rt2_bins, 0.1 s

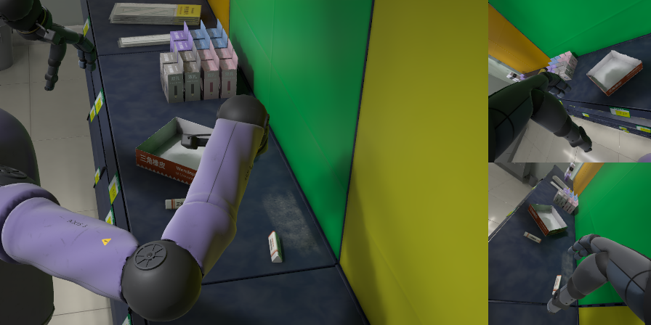R 358 -448 184, 1 0 -100, 92 39 1, 83, tips 17 -11 104, 26 92 107, 7 92 107. L 413 -40 232, 0 0 -100, -100 0 0, 83, tips 17 11 104, 26 -92 107, 7 -92 107. Camera -531 -979 923, 71 42 -56, 52 -85 3

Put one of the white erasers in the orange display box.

0 136 122 113 128 128 141 0 128 128 128 128 128 128 128 128 128 128 128 128 128 128 128 0 128 128 128 128 128 128 128 128 128
